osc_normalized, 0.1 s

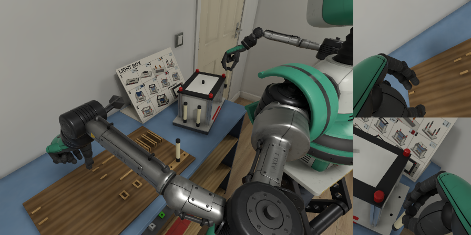R 571 -144 1089, -17 25 -95, 81 59 1, 8, tips 15 36 124, 24 58 124, 6 60 125, -10 43 56, -22 42 51. L 238 670 1132, 1 0 -100, -86 -51 -1, 32, tips 15 -23 125, 24 -70 125, 7 -71 125, -10 -40 66, -21 -39 59. Base. Camera -204 629 1554, 69 -39 -60, -50 -87 -1

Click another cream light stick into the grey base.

[0.112, 0.051, -0.031, -0.006, -0.005, -0.016, 1.00, 0.000, 0.000, 0.000, 0.000, 0.000, 0.000, 0.003, -0.003, -0.007, 0.000, 0.000, 0.000, 0.000, 0.000, 0.000, 0.000, 0.000, 0.000, 0.000, 0.000, 0.000, 0.32, 0.000, 0.000, 0.000, 0.000, 0.000, 0.000, 0.000, 0.000, 0.000, 0.000, 0.000, 0.000, 0.000, 0.000, 0.000, 0.000, 0.000, 0.000]
